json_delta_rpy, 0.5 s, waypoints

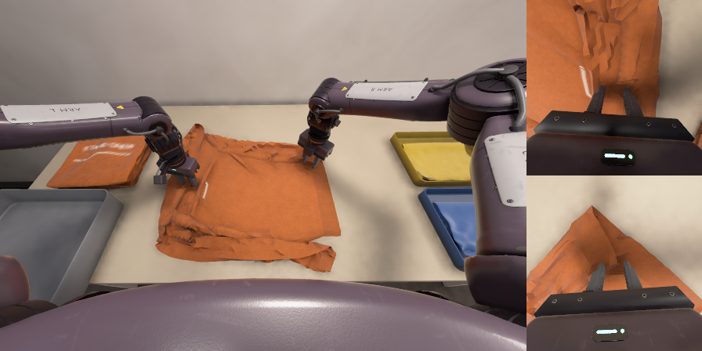R 578 -185 29, 1 0 -100, -70 -71 -1, 33. L 488 255 31, 0 0 -100, 21 98 0, 34. Base. Head 0 55. Camera 127 -13 590, 57 1 -82, 0 -100 -1

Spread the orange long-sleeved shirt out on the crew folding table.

{"right": {"position": {"x": 0.5, "y": -0.1, "z": -9.6}, "grip": 0.31}, "left": {"position": {"x": -0.1, "y": -0.3, "z": -8.9}, "rotation": {"roll": 0.0, "pitch": -0.1, "yaw": 0.0}}}
